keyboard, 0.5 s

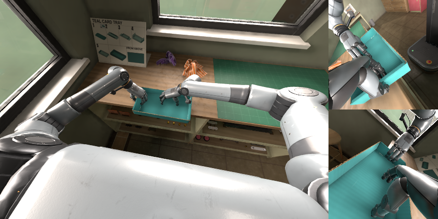R 35 604 399, -1 100 1, -98 -1 21, 83, tips 17 -4 123, 28 95 125, 6 96 124, -17 97 121. L -168 596 405, -13 99 3, -97 -13 19, 21, tips 17 -30 123, 25 -66 124, 6 -68 125, -14 -65 121. Base. Head 10 60. Camera 1422, 0 87 50, 100 0 0

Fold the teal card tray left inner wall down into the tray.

R> x2 L> a3 r1 w1 x16 thumb 1 -7 -3 index 0 5 -3 middle 0 2 -1 ring 0 1 0
